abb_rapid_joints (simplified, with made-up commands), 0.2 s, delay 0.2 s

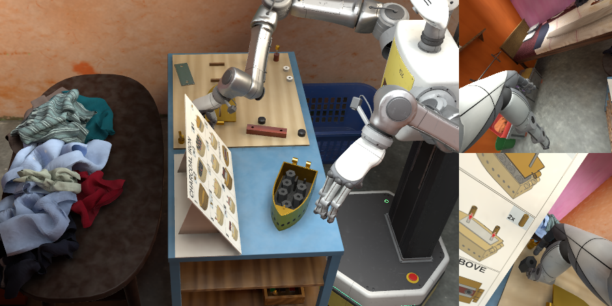R joints 90 38 -101 97 51 -65 102, 731 -53 63, 0 0 -100, 99 -14 0, 19, tips 14 26 134, 16 76 135, 7 47 80, -11 43 71. L joints 53 117 -23 109 92 -91 56, 460 603 467, 0 0 -100, -77 -64 0, 104, tips 9 10 133, 25 -112 135, 7 -113 135, -11 -113 131. Torso joints 629. Base. Camera 797 1433 1446, -8 -70 -71, -100 8 3
T_ROB_R: MoveAbsJ [89.7,38.0,-100.9,97.4,51.1,-64.5,102.4], v10, fine, tool0;
T_ROB_R: g_MoveTo 19.2;
T_ROB_R: Set_thumb [14.5,25.8,134.1];
T_ROB_R: Set_index [16.4,75.5,135.0];
T_ROB_R: Set_middle [7.1,46.8,79.7];
T_ROB_R: Set_ring [-10.7,43.2,71.4];
T_ROB_L: MoveAbsJ [52.8,117.2,-23.3,108.5,91.8,-90.9,56.5], v10, fine, tool0;
T_ROB_L: g_MoveTo 103.7;
T_ROB_L: Set_thumb [8.8,9.9,133.1];
T_ROB_L: Set_index [24.9,-112.5,134.8];
T_ROB_L: Set_middle [6.5,-112.6,135.3];
T_ROB_L: Set_ring [-11.3,-113.2,131.3];
Set_torso [628.9];
Set_base [0.0,0.0,0.0];

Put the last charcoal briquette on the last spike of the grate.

T_ROB_R: MoveAbsJ [88.2,37.9,-101.0,97.3,48.9,-64.0,103.6], v30, fine, tool0;
T_ROB_R: g_MoveTo 20.3;
T_ROB_R: Set_thumb [14.2,25.5,134.1];
T_ROB_R: Set_index [16.3,75.8,134.8];
T_ROB_R: Set_middle [7.0,46.8,79.8];
T_ROB_R: Set_ring [-10.7,43.5,71.1];
Set_base [0.0,-0.1,0.0];
